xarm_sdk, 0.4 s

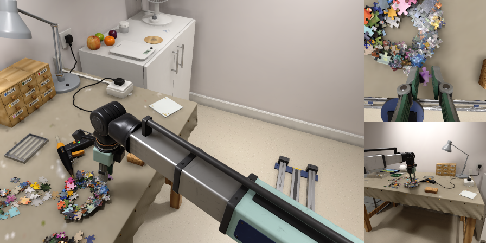R 741 -203 83, 16 1 -99, 7 -100 1, 20. Camera 356 267 764, 24 -74 -63, -93 -36 6
arm.set_servo_cartesian([740.8, -203.5, 83.4, 179.6, -9.1, 4.4])
arm.set_gripper_position(173)

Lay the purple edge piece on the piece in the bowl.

arm.set_servo_cartesian([755.5, -123.1, 63.1, 179.7, -9.1, 8.9])
arm.set_gripper_position(151)
